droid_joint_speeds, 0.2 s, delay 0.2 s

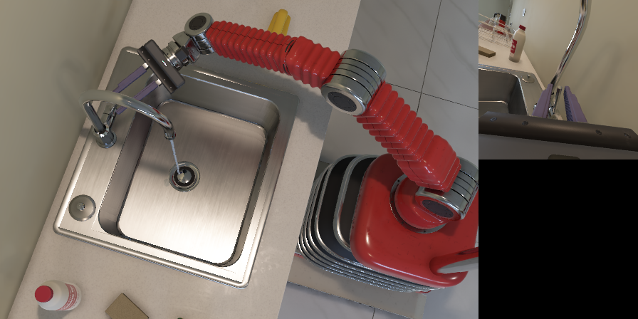R joints 15 49 70 92 68 -135, 851 42 1044, 57 81 -15, 81 -51 29, 28. Camera 488 439 2299, 3 -27 -96, -96 -28 5

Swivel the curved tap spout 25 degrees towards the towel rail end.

[0.19, -0.32, 0.47, -0.01, 0.10, -0.05, 0.64]
